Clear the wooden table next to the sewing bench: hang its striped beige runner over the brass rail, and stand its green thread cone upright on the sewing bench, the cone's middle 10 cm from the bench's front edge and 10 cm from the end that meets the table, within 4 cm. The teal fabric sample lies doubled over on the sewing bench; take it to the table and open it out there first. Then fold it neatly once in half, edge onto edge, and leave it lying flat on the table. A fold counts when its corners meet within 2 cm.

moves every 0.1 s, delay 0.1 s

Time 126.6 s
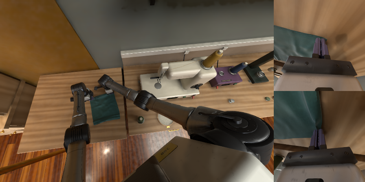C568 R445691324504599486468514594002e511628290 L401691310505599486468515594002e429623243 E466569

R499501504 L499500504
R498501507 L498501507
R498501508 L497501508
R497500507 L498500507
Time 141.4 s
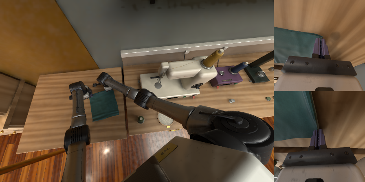C568 R442687332501600498468502595002e511626292 L399687316500600499468502595003e429624242 E466569

R499504503499500500500 L500502502499500500500
R501503501 L500502500499500500500
hold
hold
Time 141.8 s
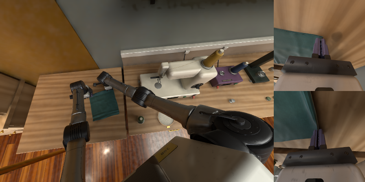C568 R442689334501600495468505595002e508623294 L399689317501600496468504595003e429620246 E466569

hold
hold
R500500500
R500500500500500500526 L500500500500500500525
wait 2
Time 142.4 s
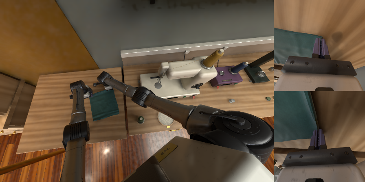C568 R442689334501600495468505595002e508623294 L399689317501600496468504595003e429620247 E466569

hold
hold
hold
hold
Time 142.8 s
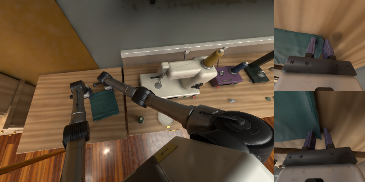C568 R442689334501600495468505595028e508623294 L399689317501600496468504595028e429620247 E466569

hold
R500498500 L500498500
R500493500e499491500 L500493500e500493500
R500486500e498482500 L500486500e500484501
R499478500e499478500 L500478501e500479500
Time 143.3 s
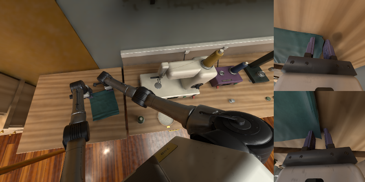C568 R442689334501600495468505595028e508623294 L399689317501600496468505595028e429620246 E466569

R500474500e501479500 L500474500e499480498
R501472500e502479500 L500472499e498480497
R500475500e500478500 L500475499e499479499
R500478500e499478500 L500477500e500478500
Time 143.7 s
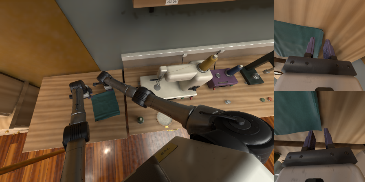C568 R442687334501600495468505595028e509623294 L399687317501600496468505595028e429621246 E466569

R500479500e499477501 L500479500e500477501
R500478500e500478501 L500478500e500478501
R500478500e499478500 L500479501e500478501
R500482500e498477500 L500482500e501477502
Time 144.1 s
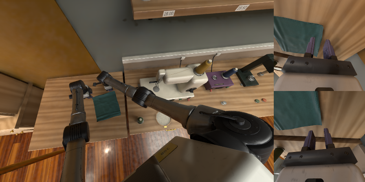C568 R442687334501600495468505595028e509623294 L399687317501600496468505595028e429621246 E466569

R500489500e497478501 L500488500e501479503
R500495500 L500495500
hold
hold
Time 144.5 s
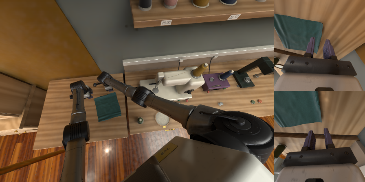C568 R442689334501600495468505595028e508623294 L399689317501600496468504595028e429620246 E466569

hold
L500499501500500500497
L500500500
L500500500
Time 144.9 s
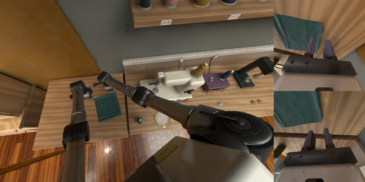C568 R442689334501600495468505595028e508623294 L399689317501600496468505595028e429620246 E466569

L499500501501500500495
L498500501501500500489
L498500501501500501500
L498499501502500501495
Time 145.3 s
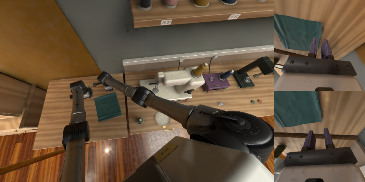C568 R442689334501600495468505595028e508623294 L399689317501600496468504595014e429620246 E466569

L498500501
L498500501501500500500
hold
L499500501501500500492
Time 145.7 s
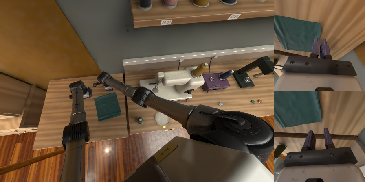C568 R442689334501600495468505595028e508623294 L398689318501600499468502595008e429620246 E466569

L498500500
L498500500501500501500
hold
hold
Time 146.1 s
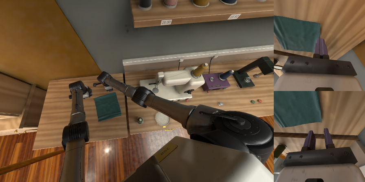C568 R442689334501600495468505595028e508623294 L397689318500600500468500595000e428620246 E466569

hold
L500500500
R500504500e499504500 L500504500e500504501
R500512500e499511500 L500512500e500512501
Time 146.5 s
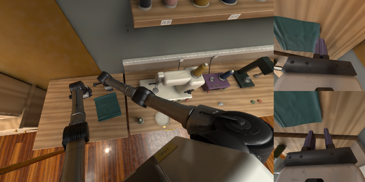C568 R442689334501600495468505595028e508623294 L397689318500600500468500595000e428621245 E466569

R500520500e499517500 L501520500e500517501
R500525500e497517500 L501525500e501518503
R500524500e498517500 L500524500e501517503
R500520500e499518501 L500520500e500518501
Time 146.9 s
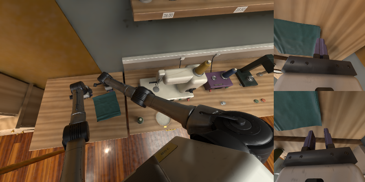C568 R442691334501600495468505595028e507621294 L398691318500600500468500595000e429619246 E466569

R500517500e500519500 L500518500e500519500
R500517500e500519500 L500518500e500519500
R499518500e499519500 L500518500e500519501
R500518500e500519501 L500517500e500520500
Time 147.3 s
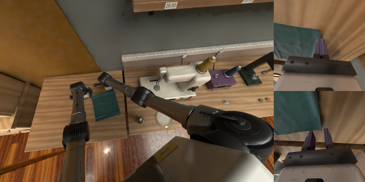C568 R442691334501600495468505595028e507621294 L398691318500600500468500595000e429619246 E466569

R500513500e502521500 L500513501e499521498
R500506500e502516500 L500507500e498516497
Re501506500 Le499507498
hold
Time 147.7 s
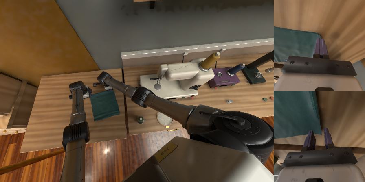C568 R442689334501600495468505595028e508622294 L398689318500600500468500595000e428621245 E466569

hold
hold
hold
L500502501
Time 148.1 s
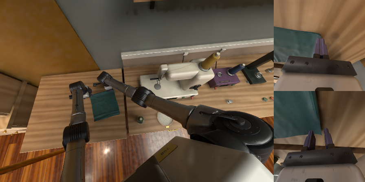C568 R442689334501600495468505595028e508623294 L398689318500600500468500595000e429621245 E466569

L500504501
L500505501
L500506500
L500505501
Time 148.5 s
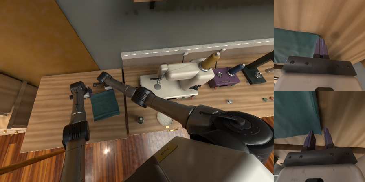C568 R442689334501600495468505595028e508623294 L397691318500600500468500595000e429620247 E466569

L500505501
L500505501
L500505500
L499505500
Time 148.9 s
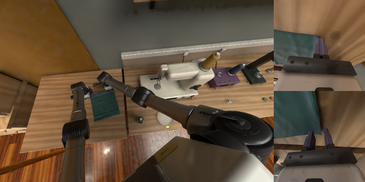C568 R442689334501600495468505595028e508623294 L397693318500600500468500595000e430617249 E466569

L499505501
L500504501e502486512
L501504500e503487512
hold
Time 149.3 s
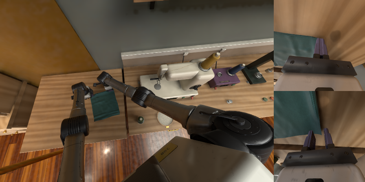C568 R442689334501600495468505595028e508623293 L397695319500600500468500595000e430612253 E466569

hold
hold
hold
R500499500 L500498500e500497502
R500493500e499492500 L500493500e500492501
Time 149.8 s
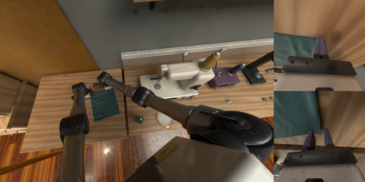C568 R442689334501600495468505595028e508623294 L397696318500600500468500595000e431610255 E466569

R500485500e500485500 L500485501e500485500
R500478500e501481500 L500478500e499482499
R501473500e501479500 L500473499e498488492
R500473500e501479500 L501473499e497501482
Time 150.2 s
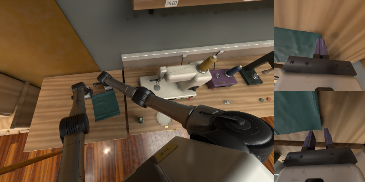C568 R442688333501600495468505595028e508624293 L397695319500600500468500595000e431611255 E466569

R500477500e500478501 L501476498e498496486
R500479500e499478501 L500480499e500481498
R500478501e500479500 L500479501e500479500
R500479501e500479500 L500479501e500478501
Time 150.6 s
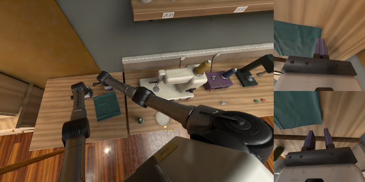C568 R442687334501600495468505595028e509623294 L397694318500600500468500595000e430616250 E466569

R501483499e499477500 L500482499e502459515
R500488500e497477500 L500487500e503456519
R499494501e497487500 L500493501e502478509
Re499498500
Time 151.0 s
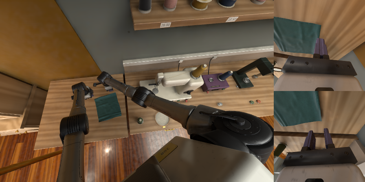C568 R442689334501600496468505595028e508624293 L397696319500600500468500595000e431611255 E466569

hold
hold
hold
R501498500501500500503 L500497501501500500510
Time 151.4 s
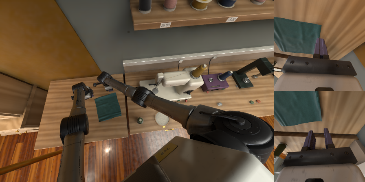C568 R442689334501600495468505595028e508623293 L397696319500600500468500595000e431611254 E466569

R501495500503500501510 L500494501502501500518
R500491500505500501500 L500488499504500501500
R500487500507500502521 L501482500507500502535
R500484500509500503500 L501478500508500503500
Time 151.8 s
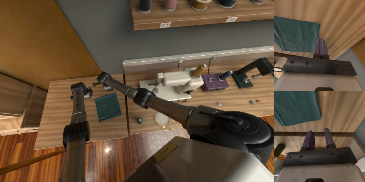C568 R442687334500600500468500595032e510626292 L397692319499600503469496595000e429620247 E466569

R501483499510500503519 L502476500509500503540e500523476
R500482501511500503500 L501474501509500503536e501519479
R500482500510500504509 L501474501509500502540
R500483499509500503500 L501476501508500502532
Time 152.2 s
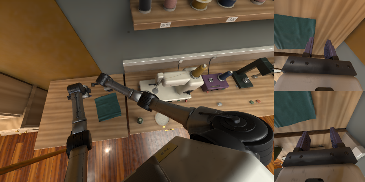C568 R442678334495598516468483593064e517632290 L398680319494598518469481593038e429631235 E466569

R500485500508500502503 L500480501507500502527
R500490500506500502500 L500485501506500502500
R500493501504500502500 L500491501504500501500
L500496500
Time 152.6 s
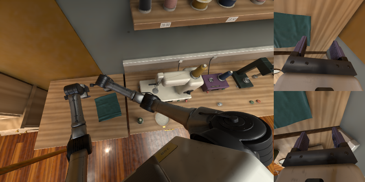C568 R442673334491596527469472591070e520636288 L398673319491596528470471591070e428634230 E466569

hold
R500500500 L500500500
hold
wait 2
E506499
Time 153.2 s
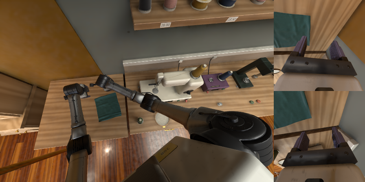C568 R442672334490596528470471591070e521636288 L398672319491596528470470591070e428634229 E466569

E522496
E548492
E577487
E605483
